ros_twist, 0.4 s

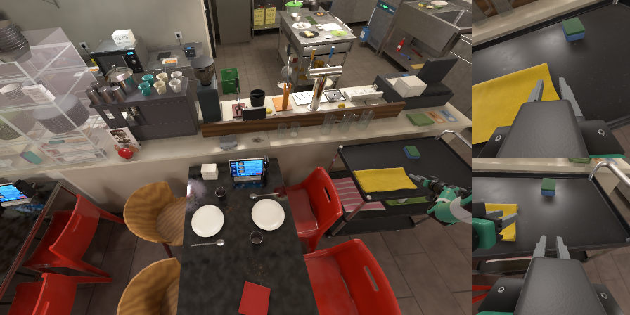R 274 -248 947, 77 -13 -62, -17 -99 0, 20. L 385 -135 911, 79 -13 -60, -23 -97 -10, 32. Base. Camera -207 956 2026, 62 1 -78, -8 -99 -7

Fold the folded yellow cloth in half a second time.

right_twist: {linear: {x: 0.000, y: 0.000, z: 0.000}, angular: {x: 0.00, y: 0.00, z: 0.00}}
right_gripper: {position: 0.020}
left_twist: {linear: {x: 0.020, y: 0.003, z: -0.055}, angular: {x: 0.23, y: 0.22, z: 0.12}}
left_gripper: {position: 0.032}
cmd_vel: {linear: {x: 0.000, y: 0.000}, angular: {z: 0.000}}
